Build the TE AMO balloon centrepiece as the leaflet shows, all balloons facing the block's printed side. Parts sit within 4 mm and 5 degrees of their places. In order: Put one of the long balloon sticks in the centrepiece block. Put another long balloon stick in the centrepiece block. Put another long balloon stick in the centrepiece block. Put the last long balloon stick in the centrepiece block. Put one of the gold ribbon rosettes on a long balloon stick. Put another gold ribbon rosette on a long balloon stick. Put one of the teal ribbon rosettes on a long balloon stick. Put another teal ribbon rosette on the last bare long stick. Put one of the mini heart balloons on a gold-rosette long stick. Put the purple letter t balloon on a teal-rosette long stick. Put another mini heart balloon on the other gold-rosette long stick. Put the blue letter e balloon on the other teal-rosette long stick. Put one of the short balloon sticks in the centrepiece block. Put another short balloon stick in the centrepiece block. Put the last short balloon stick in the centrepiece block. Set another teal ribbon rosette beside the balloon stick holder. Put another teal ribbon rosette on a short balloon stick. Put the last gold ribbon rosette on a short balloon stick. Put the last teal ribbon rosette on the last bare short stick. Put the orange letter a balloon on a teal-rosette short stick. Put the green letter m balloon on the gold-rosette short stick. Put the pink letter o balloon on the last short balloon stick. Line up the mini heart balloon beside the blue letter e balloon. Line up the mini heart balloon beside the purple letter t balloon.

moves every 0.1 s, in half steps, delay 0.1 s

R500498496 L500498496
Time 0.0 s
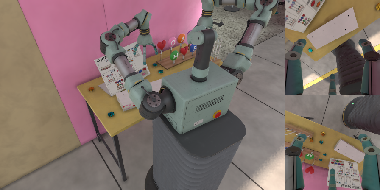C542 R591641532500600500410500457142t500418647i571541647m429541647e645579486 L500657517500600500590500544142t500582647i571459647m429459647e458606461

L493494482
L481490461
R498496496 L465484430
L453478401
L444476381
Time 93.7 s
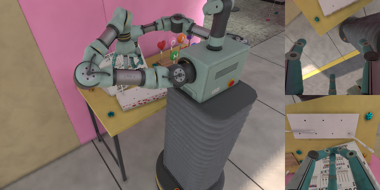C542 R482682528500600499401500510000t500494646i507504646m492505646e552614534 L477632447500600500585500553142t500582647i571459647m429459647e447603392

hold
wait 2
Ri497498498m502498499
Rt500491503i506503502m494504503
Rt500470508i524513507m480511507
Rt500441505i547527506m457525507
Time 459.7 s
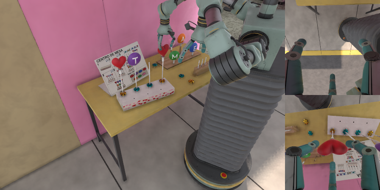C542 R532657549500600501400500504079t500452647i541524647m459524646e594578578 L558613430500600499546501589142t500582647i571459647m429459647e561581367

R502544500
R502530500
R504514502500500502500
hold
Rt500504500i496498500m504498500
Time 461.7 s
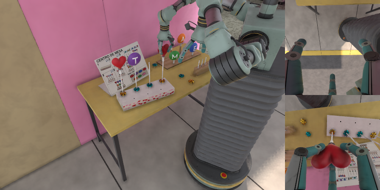C542 R532666549500600500400500503049t500469647i527516647m469518647e592584579 L558613430500600499546501589142t500582647i571459647m429459647e561581367

Rm505498499
Rt500503499
hold
hold
hold
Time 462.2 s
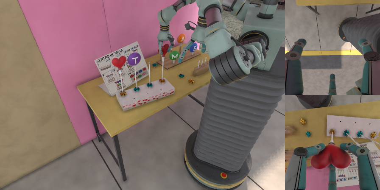C542 R532666549500600500400500503049t500469646i527515646m470518646e592584579 L558613430500600499546501589142t500582647i571459647m429459647e561581367

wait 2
R504498500500502500500
R506496500500506500500i496500499m504497499
R508496497502508502500
R508496497502508502500
R508498497502508502500
R508498499502508502500
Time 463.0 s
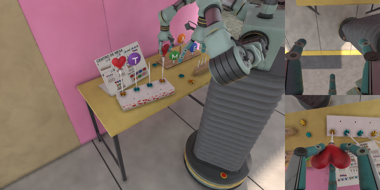C542 R533666548499600501400499506049t500469646i527516646m469517646e592583579 L558613430500600499546501589142t500582647i571459647m429459647e561581367

R508498499502508502500
R508498499502508502500
R508500497502508502500
R508500497502508502500
hold
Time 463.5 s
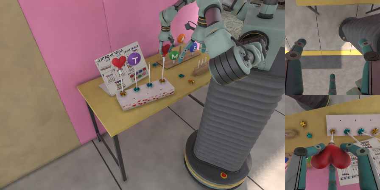C542 R534666548498600503401498512049t500469646i527516646m469517646e593581578 L558613430500600499546501589142t500582647i571459647m429459647e561581367

hold
hold
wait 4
R500498502500500498500t500501500i498500500m504498499
R496498502500500496500i499500500
R494498504m503499499
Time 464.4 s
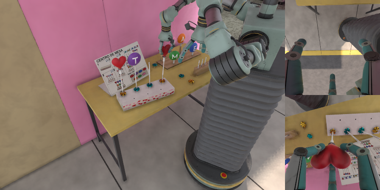C542 R534666548498600504401498514049t500469646i527516646m469517646e592581578 L558613430500600499546501589142t500582647i571459647m429459647e561581367

R494498504500498494500t500501500
R492498505i499500500
R492498505500498494500m502499500
R492498505
R494498504500500494500
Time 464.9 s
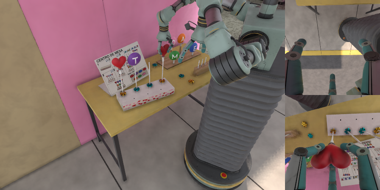C542 R531666548502600503401502513050t500469647i528516647m469518647e590583576 L558613430500600499546501589142t500582647i571459647m429459647e561581367

hold
R500498502t500500499
hold
Rm502499500
Rt500500501i499500500m501500500
Rt500500501i499499500m501499500
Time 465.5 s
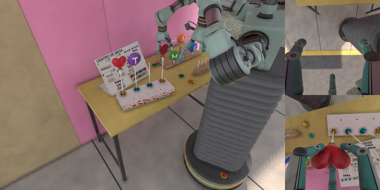C542 R531666549504600503401504513050t500468646i528516647m469518647e589584575 L558613430500600499546501589142t500582647i571459647m429459647e561581367

Rt500501500i500499500m501500500
Rt500500499i500501500m500500499
Rt500499499i501501500m499501500
Rt500500499i500501500m500499500
Rt500499500i501501500m499500500
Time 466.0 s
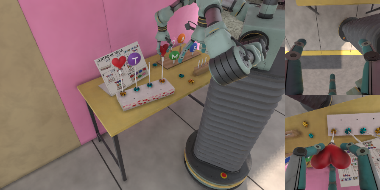C542 R531666549504600503401504513052t500467646i528517647m468518647e589584575 L558613430500600499546501589142t500582647i571459647m429459647e561581367

Rt500498500i501501500m499501500
hold
Ri502501500m500501500
Rt500499501i502501500m501499500
Rt500499501
hold
Rt500499500
hold
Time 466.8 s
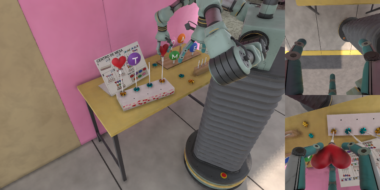C542 R531666549504600503401504513056t500464647i531518647m468518647e589584575 L558613430500600499546501589142t500582647i571459647m429459647e561581367

Rt500492500i507503500m494504500
Rt500491500i508504500m493504500
Rt500493500
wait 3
R502488502
R504470502
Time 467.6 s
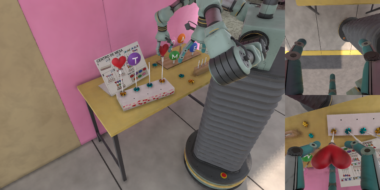C542 R531666549504600503401504513072t500456647i538522647m462522647e589584575 L558613430500600499546501589142t500582647i571459647m429459647e561581367

R502448500
R504428500
R504420498e510470495
R504422498e508480499
R504438500e506490502
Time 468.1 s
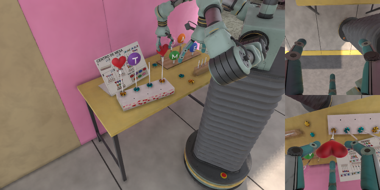C542 R531657549504600503401504513072t500456647i538522647m462522647e591579574 L558613430500600499546501589142t500582647i571459647m429459647e561581367

R504462502e500500500
hold
hold
hold
hold
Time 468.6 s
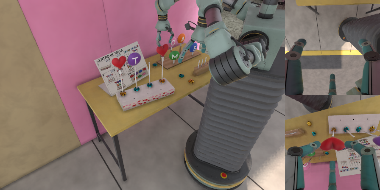C542 R531649548504600503401504513072t500456647i538522647m462522647e592577575 L558613430500600499546501589142t500582647i571459647m429459647e561581367

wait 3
R506520506496496502500t500497500i503501500m497502500
R509544507492494505500t500496500i503502500
R509562509492494505500
R509564507494494504500
R506562506
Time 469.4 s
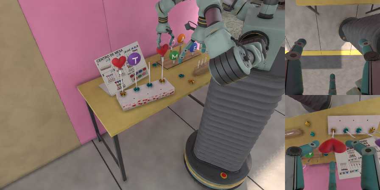C542 R531656549503600500401503511079t500452647i541524647m459524647e593583579 L558613430500600499546501589142t500582647i571459647m429459647e561581367

R504558502
R504542500
hold
hold
Rt500504500i496498500m504498500
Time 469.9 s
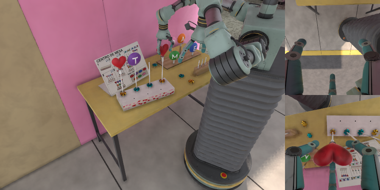C542 R531665550502600499400502509079t500452647i541524647m459524647e592588581 L558613430500600499546501589142t500582647i571459647m429459647e561581367

Rt500505500i496497500
Rt500505500i496497500m504497500
Rt500505500i496497500m504497500
Rt500505500i496497500m504497500
Rt500505500i495498500m504498500
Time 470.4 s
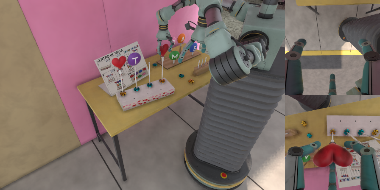C542 R531665550502600499400502509069t500457647i537521647m463521647e592588581 L558613430500600499546501589142t500582647i571459647m429459647e561581367

Rt500505500i495498500m504498500
Rt500505500i495498500m505498500
Rt500505500i495497500m504498500
Rt500505500i495497500m504498500
Rt500505500i495497500m504497500
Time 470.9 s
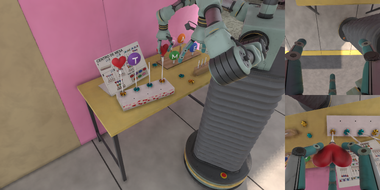C542 R531665550502600499400502509053t500466647i530517647m470518647e592588581 L558613430500600499546501589142t500582647i571459647m429459647e561581367

Rt500505500i498499500m500499500
Rt500503499i496497499m504497499
Ri496497498m506497498
Rt500504499i495497498m508495498
Ri495499499
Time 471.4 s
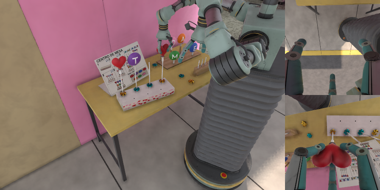C542 R531665550502600499400502509048t500469647i527515646m470517647e592588581 L558613430500600499546501589142t500582647i571459647m429459647e561581367

Rm506496499
hold
hold
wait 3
R508498499
R514498497502498504500
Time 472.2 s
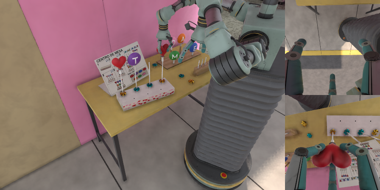C542 R531665550502600499400502509048t500469647i526515647m470517647e592588581 L558613430500600499546501589142t500582647i571459647m429459647e561581367

R518500495504496504500
R518500493504496506500i496500499
R518500493504496504500
R518500493504496504500
R514500495
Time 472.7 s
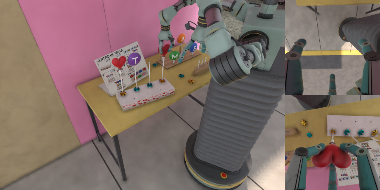C542 R534665548499600502400499507048t500470647i526516647m470518647e593586582 L558613430500600499546501589142t500582647i571459647m429459647e561581367

R510500497502498502500
R506500500
hold
hold
hold
hold
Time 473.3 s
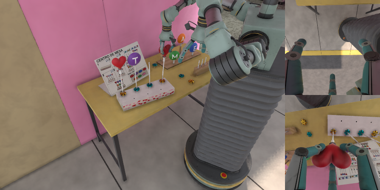C542 R535666548498600504400498506048t500470647i526516646m470518647e593585582 L558613430500600499546501589142t500582647i571459647m429459647e561581367

hold
R500500502500498498500t500502499i498499499m506496498
R496500504500498496500m505496498
R492500505i498499500m505497499
R492500505500498494500i498500500
R490500505m504497499
R492500503502498494500t500501500m504497499
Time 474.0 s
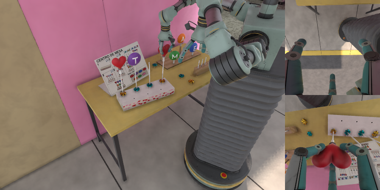C542 R533666549501600504400501505048t500469647i526515647m470518647e592587580 L558613430500600499546501589142t500582647i571459647m429459647e561581367

R492500503502498494500i499500500
R492500505502498494500
hold
hold
Rm504498499
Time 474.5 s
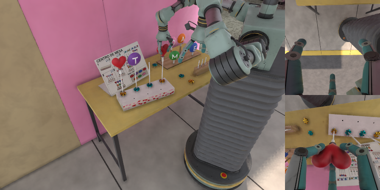C542 R531666549504600504400504503049t500469647i527515647m470517647e590588578 L558613430500600499546501589142t500582647i571459647m429459647e561581367

hold
hold
R502500500m503498500
Rt500501500i499500500m501499500
Rt500499500i501500500m499500500
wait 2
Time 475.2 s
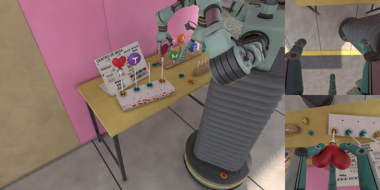C542 R531666549504600505400504503050t500468647i527515647m469518647e590588578 L558613430500600499546501589142t500582647i571459647m429459647e561581367

Rt500498500i502501500m499501500
hold
Ri501501500
Rt500499500i501501500m501499500
Rm502498500
hold
Rm502499500
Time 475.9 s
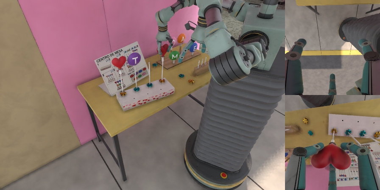C542 R531666549504600504400504503053t500466647i529516647m469518647e590588578 L558613430500600499546501589142t500582647i571459647m429459647e561581367

hold
Rt500493500i507504500m494504500
Rt500490500i509506500m492505500
hold
hold
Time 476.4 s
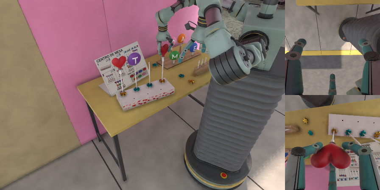C542 R531666549504600504400504503063t500460647i534519647m466520647e590588578 L558613430500600499546501589142t500582647i571459647m429459647e561581367

hold
hold
R504486502
R504468504
R504446504
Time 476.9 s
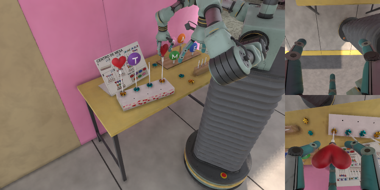C542 R531666549504600504400504503072t500456647i538522647m462522647e590588578 L558613430500600499546501589142t500582647i571459647m429459647e561581367

R504428504
R506420502
R504420500
R504436500
R504460500
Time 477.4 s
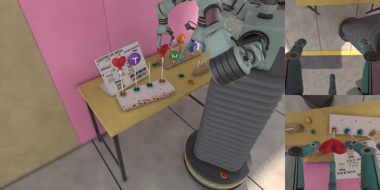C542 R531651549504600504400504504072t500456647i538522647m462522647e592579577 L558613430500600499546501589142t500582647i571459647m429459647e561581367

hold
hold
hold
hold
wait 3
R502516502496500502500t500498500i502501500m497501500
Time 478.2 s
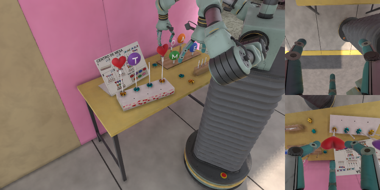C542 R531648549504600504400504503072t500456647i538522647m462522647e593578576 L558613430500600499546501589142t500582647i571459647m429459647e561581367

R502534502492502503500t500496500i503502500m496502500
R504550504490502503500
R504552504490502503500i502501500e497536516
R504552504
R504550502
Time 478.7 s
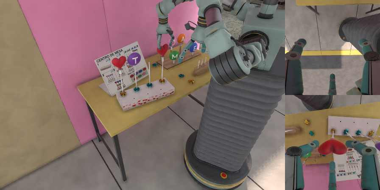C542 R531657549503600499400503504080t500452647i541524647m459524647e593583580 L558613430500600499546501589142t500582647i571459647m429459647e561581367

R504550502
R504544502
R502530502
R502516502
hold
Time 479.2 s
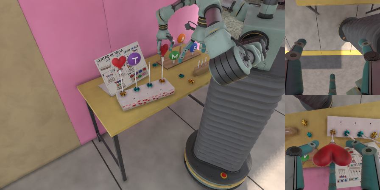C542 R531665550503600499400503504080t500452647i541524647m458524647e592588580 L558613430500600499546501589142t500582647i571459647m429459647e561581367

Rt500504500i496498500m504498500
Rt500505500i496497500
Rt500505500i496497500m504498500
Rt500505500i496497500m505497500
Rt500506500i495498500m505497500
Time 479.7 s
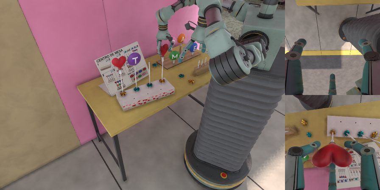C542 R531666550502600499400503504071t500457647i538521647m462522647e592589581 L558613430500600499546501589142t500582647i571459647m429459647e561581367

Rt500506500i495498500m505497500
Rt500506500i495498500m505497500
Rt500506500i495497500m505497500
Rt500506500i495497500m505497500
Rt500506500i495497500m505497500
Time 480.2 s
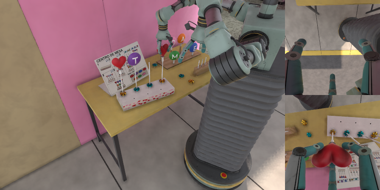C542 R531666550503600499400503504054t500466647i531518647m469518647e592589580 L558613430500600499546501589142t500582647i571459647m429459647e561581367

Rt500503500i495497500m501499500
Rt500504498i496497498m505497498
Ri496497498m506497498
hold
Ri496499499
hold
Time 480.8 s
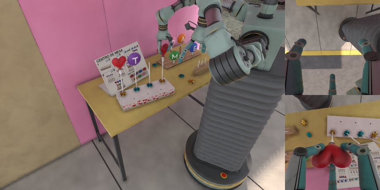C542 R531666550502600499400503504050t500468646i529516646m471517647e592589580 L558613430500600499546501589142t500582647i571459647m429459647e561581367

hold
hold
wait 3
R508498499500502502500
R510500495502504504500
R512500495502506504500
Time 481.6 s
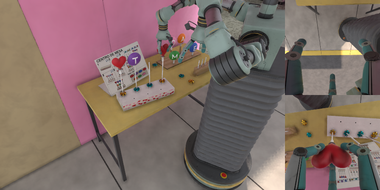C542 R531666550502600499400502505050t500468646i529516646m471517647e592588581 L558613430500600499546501589142t500582647i571459647m429459647e561581367

R514500493504506504500
R514500495502508504500
R514502495502506504500
R514502495502508506500i495500499m505496498
R514502495
